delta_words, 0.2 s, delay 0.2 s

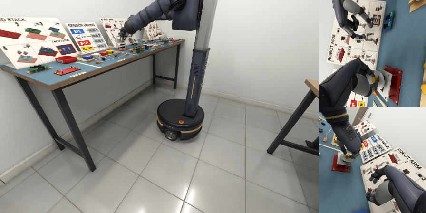R -331 161 1642, -24 96 -12, -86 -26 -43, 33, tips 15 23 125, 24 71 125, 7 71 125, -10 41 66, -22 39 60. L -363 195 1465, -45 86 -23, 46 0 -89, 5, tips 15 -33 123, 15 -62 124, 6 -45 63, -10 -42 56, -22 -42 51. Base. Camera 1127, 1 55 83, 100 -2 0

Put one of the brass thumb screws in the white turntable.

R right 0 close 1t500500500i500499500m500499500r500500499l500500500 L left 1 up 2 tipaway 1 tipright 1 close 5t503484495i503517494m500500500r499500501l500500500 B500500500
